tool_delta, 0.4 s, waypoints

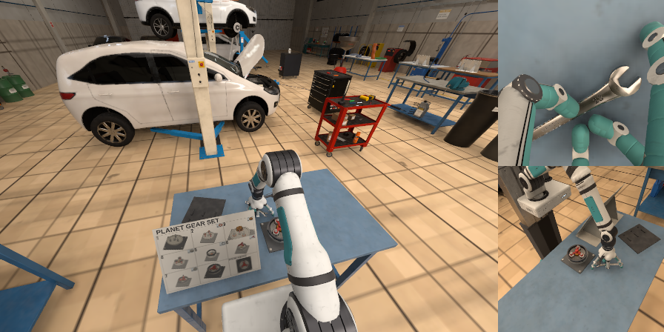R 57 876 641, 7 99 9, -60 11 -79, 16, tips 0 -17 133, 90 -29 144, 9 12 133, -10 12 132, -90 -30 145. Base. Camera 883, 0 63 78, 100 0 0

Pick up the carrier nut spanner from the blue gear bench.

R501501503499501500510t500495500i522493487m504504500r497504500l476493483 B500500500
